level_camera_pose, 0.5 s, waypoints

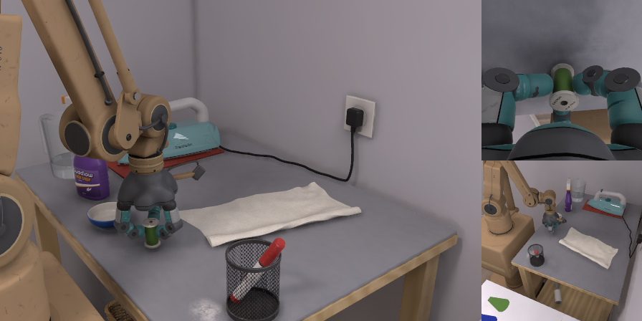R -164 457 810, 0 100 0, -1 0 -100, 25, tips 0 -21 109, 21 12 109, -20 12 110. Camera 1355, 0 37 93, 100 0 0
R459614452500600500499500400025t500500500i500500500m500500500

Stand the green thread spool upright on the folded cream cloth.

R459603452500600500499500400010t500502499i496498497m505497496
